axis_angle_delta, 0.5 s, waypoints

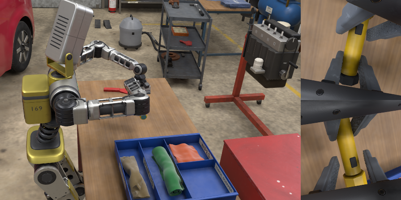R 458 115 152, 37 24 -90, 93 -5 37, 44. L 462 166 147, -3 -30 -95, -100 5 2, 27. Base. Camera -9 -1439 1130, 27 83 -49, 96 -27 7

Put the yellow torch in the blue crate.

right position: 0.0 0.1 -0.4; gripper: 3.7
left position: 0.0 0.0 0.0; rotation: -0.79 0.61 -0.08 0.1; gripper: 2.0
